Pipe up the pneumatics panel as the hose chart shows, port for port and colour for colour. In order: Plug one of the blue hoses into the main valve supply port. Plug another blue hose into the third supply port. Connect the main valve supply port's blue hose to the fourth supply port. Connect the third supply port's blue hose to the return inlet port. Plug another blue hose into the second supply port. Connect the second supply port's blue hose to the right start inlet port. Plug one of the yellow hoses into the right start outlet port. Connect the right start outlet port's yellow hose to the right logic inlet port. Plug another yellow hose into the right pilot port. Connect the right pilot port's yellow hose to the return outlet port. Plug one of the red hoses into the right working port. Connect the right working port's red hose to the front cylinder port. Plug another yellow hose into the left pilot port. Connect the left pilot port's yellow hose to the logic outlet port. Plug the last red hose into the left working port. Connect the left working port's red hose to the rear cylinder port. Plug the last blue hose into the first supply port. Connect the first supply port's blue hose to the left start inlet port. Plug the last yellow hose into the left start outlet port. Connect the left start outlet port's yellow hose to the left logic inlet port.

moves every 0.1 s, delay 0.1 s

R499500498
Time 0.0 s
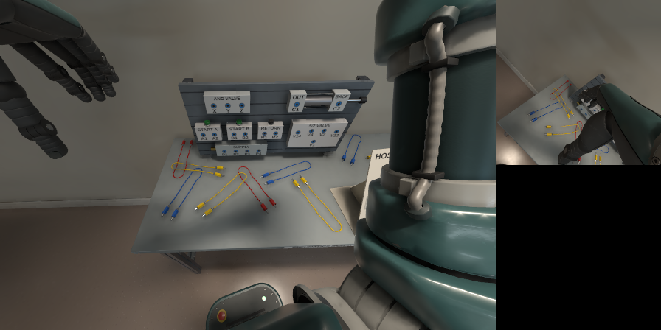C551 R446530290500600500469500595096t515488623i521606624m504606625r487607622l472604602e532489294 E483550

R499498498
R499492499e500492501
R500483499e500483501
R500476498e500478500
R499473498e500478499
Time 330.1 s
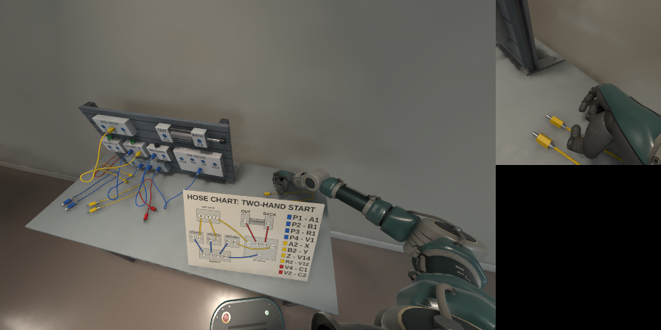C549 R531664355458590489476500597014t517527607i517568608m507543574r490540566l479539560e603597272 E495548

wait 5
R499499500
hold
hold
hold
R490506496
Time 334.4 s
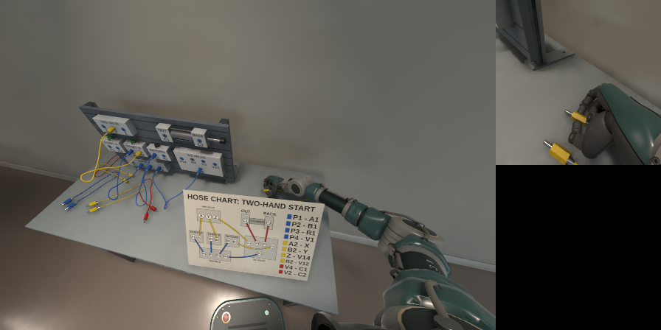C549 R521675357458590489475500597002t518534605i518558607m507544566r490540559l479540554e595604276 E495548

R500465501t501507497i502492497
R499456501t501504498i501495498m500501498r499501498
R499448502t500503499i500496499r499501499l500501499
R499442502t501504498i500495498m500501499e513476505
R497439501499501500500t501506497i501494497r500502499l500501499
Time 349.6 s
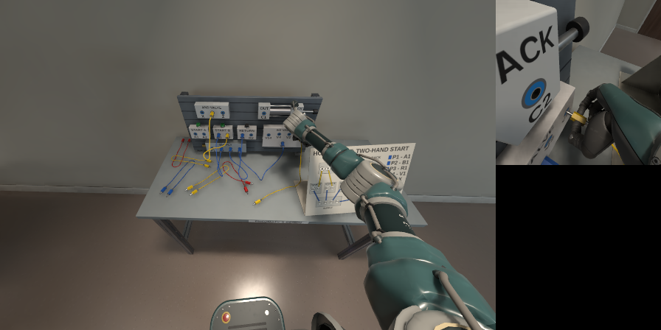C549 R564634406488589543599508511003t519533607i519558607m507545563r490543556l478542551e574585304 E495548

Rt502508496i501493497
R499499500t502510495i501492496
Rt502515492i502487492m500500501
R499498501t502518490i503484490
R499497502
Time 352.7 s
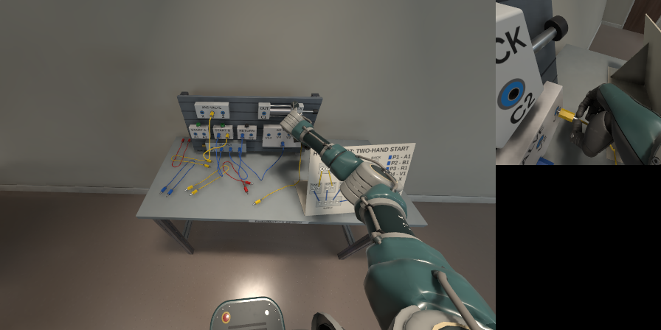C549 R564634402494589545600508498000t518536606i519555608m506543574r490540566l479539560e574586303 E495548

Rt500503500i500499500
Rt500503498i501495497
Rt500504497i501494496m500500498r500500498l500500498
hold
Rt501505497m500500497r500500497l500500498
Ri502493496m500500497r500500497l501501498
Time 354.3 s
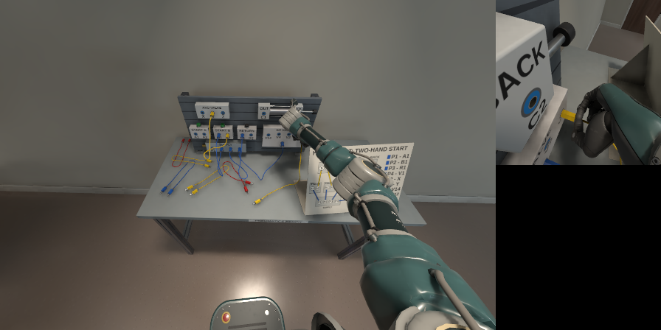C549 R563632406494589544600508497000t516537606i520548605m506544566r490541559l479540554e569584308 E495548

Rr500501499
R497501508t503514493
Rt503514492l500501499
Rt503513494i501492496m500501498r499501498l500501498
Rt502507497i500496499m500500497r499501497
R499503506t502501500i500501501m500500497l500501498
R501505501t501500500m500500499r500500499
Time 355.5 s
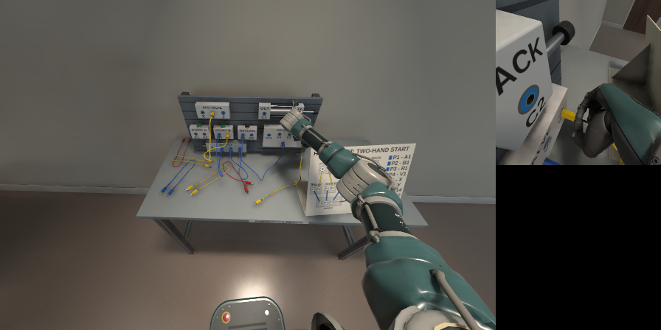C549 R564633404494589545600508498000t517537606i520549605m506544566r490542559l479541554e572585305 E495548

Rr500500501
hold
Rt501501500i500502502m500500501r500500501l501500501
Rt501496501i499509502m500499503r500500502l501499502
R499501498t500491501i498516503m500500505r500501503l501499504
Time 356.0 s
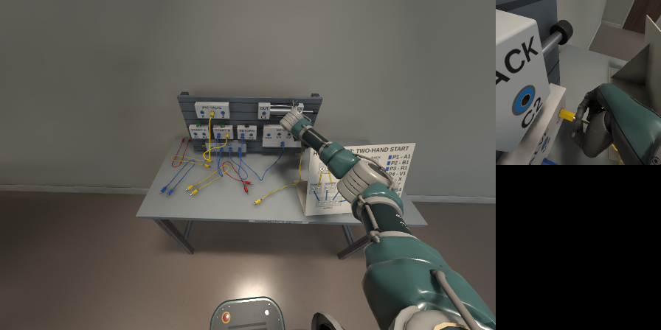C549 R564633403494589545600508498000t517537606i520550605m506544568r490541560l479540555e572585305 E495548

Rt500489501i498517502m500500505r500501503l500499504
Ri498511501m500500504r500500502
Rt500497500i499504500r500500502
Ri499500500r500499501
Rr500499501
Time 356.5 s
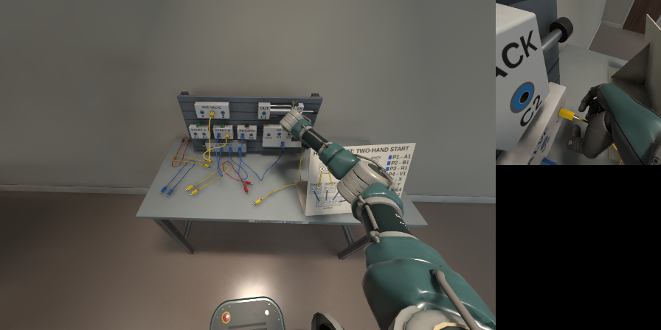C549 R564633403494589544600508498014t517527607i517567608m506543574r490542565l478539559e572585304 E495548

hold
Rr500499501
R500495496e503496501
R499489493
R499482489
R498477486
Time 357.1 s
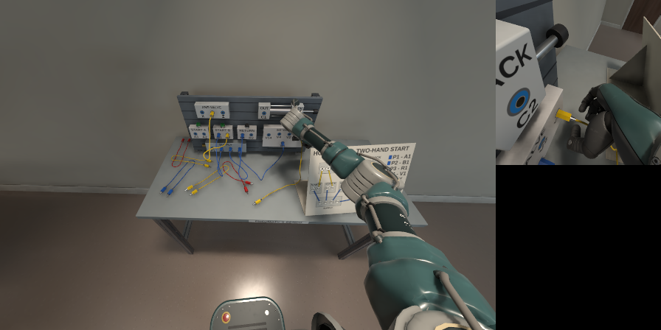C549 R564631401494589545600508498013t517527607i517567608m506543574r490540566l478539559e574584304 E495548

R499480488
R499490494
hold
hold
hold
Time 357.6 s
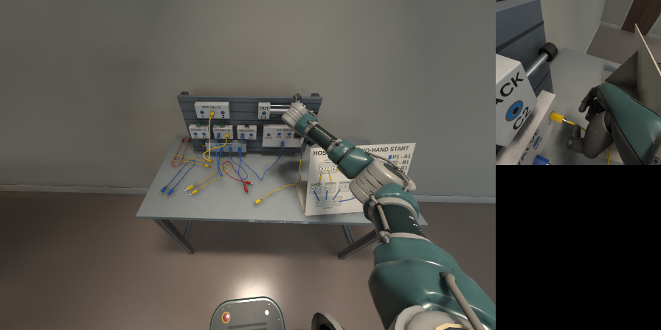C549 R564625398494589544600508498013t517527607i517567608m506543574r490540566l478539559e578583302 E495548

R499484498500497500500
R497472497500493500500
R486473494500487500500
R472486491500482500500e511496494
R459501488500478500500e508502494
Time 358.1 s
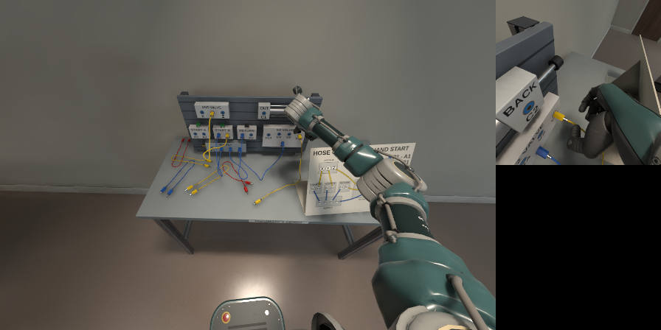C549 R560616397488589543599508511013t517527607i517567608m506543574r490540566l478539559e581580301 E495548

R452511486500476500500e505507494
R451517485500476500500
R455516486500477500500
R461515488500480500500
R466513489500482500500
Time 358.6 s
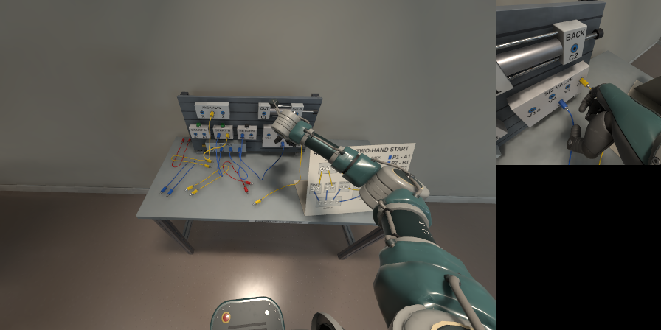C549 R536623390472590534586508551013t517527607i517567608m506543574r490540566l478539559e584584299 E495548

R473509492500484500500
R481506494500486501500e503500498
R490503496500491501500
R497500498
hold
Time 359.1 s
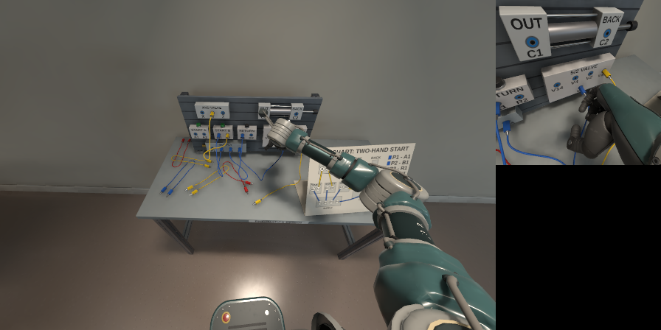C549 R525627386464590526572508569013t517527607i517567608m506543574r490540566l478539559e584586298 E495548

R499499499
hold
B501509501
B503523503
B505540504
B507551505
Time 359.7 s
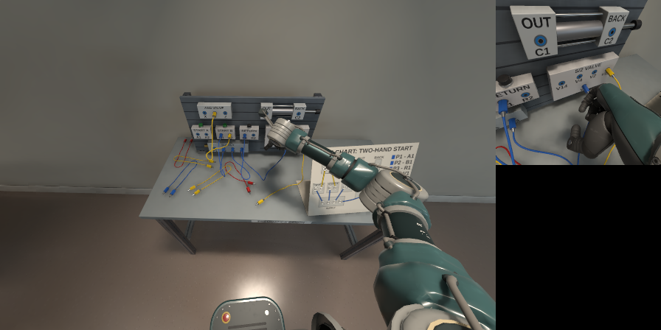C549 R524627387464589527572509569013t517527607i517567608m506543574r490540566l478539559e584586298 E495548

B507556506
B507553506
B506544505
B504530503
B501513501
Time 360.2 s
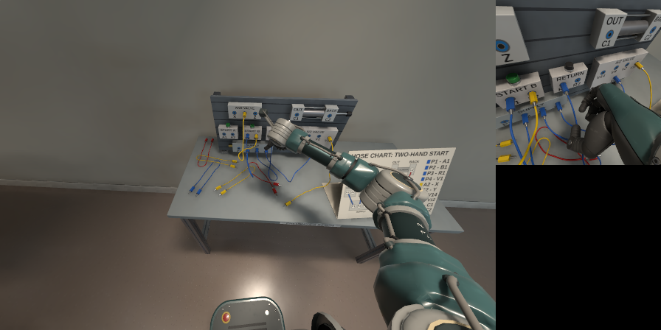C549 R526627386465590527572508569013t517527607i517567608m506543574r490540566l478539559e588586297 E495548

hold
hold
hold
hold
hold
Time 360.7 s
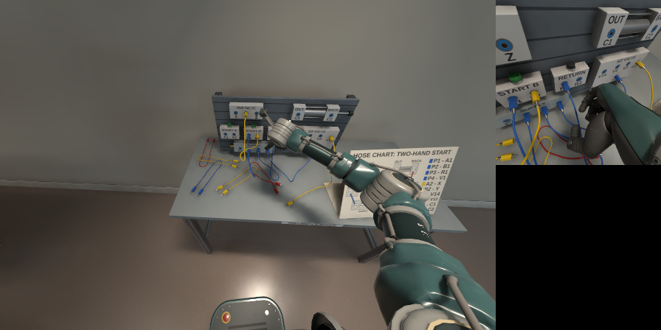C549 R525627386464589526572508569013t517527607i517567608m506543574r490540566l478539559e584586298 E495548

hold
hold
hold
R502498495501493499500t500499500i500501500
R506499490501485499500
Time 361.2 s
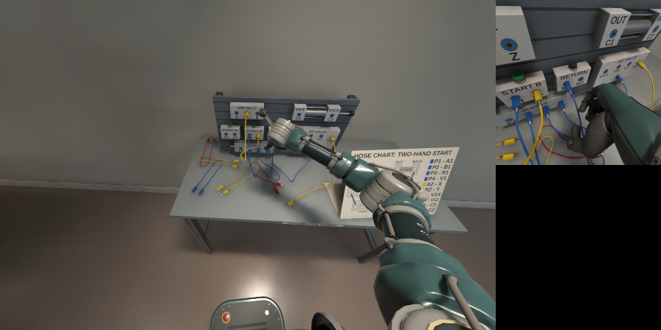C549 R526627386464590525569508572014t517527607i517567608m506543574r490540566l478539559e586586297 E495548

R514508481501478499500
R521519472502474499500
R526528465502471499500
R528531461502469500500e539490460
R529533459501468500500e535484462
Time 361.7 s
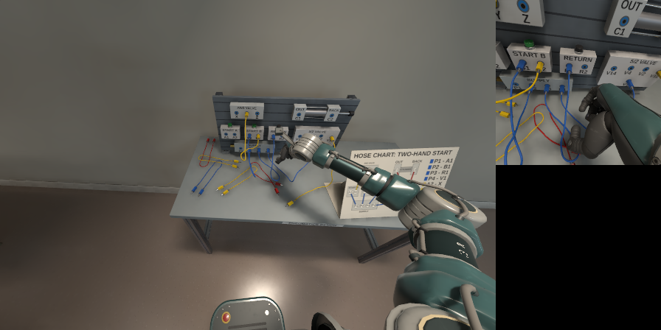C549 R535636373458590511534505594015t517526607i517568608m506543574r490540566l478539559e600585284 E495548

R528532460502468500500e527483469
R525528465502472500500e519483478
R521524471502477500500
R519522474501479500500
R518523474501479500500
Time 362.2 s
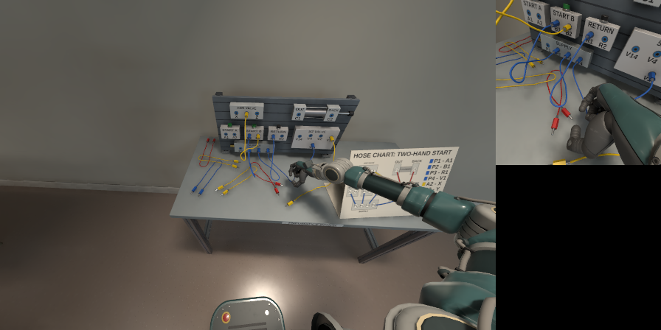C549 R549652353458590489481503598015t517526607i517568608m506543574r490540566l478539559e614577269 E495548

R517523475501479500500
R512523481502482501500
R506523488502486501500
R502516494501492501500
hold
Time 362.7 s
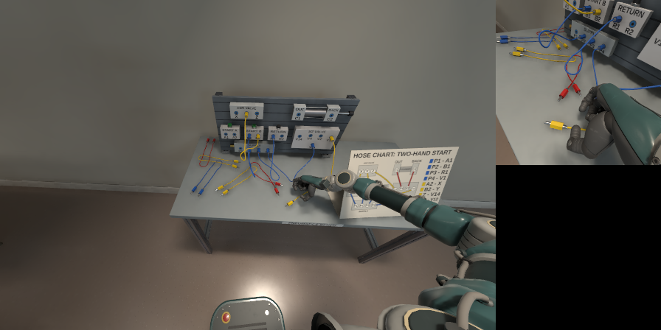C549 R556663345461590480456500590015t517526607i517568608m506543574r490540566l478539559e613582266 E495548

hold
hold
hold
hold
R500499499500499499500
hold
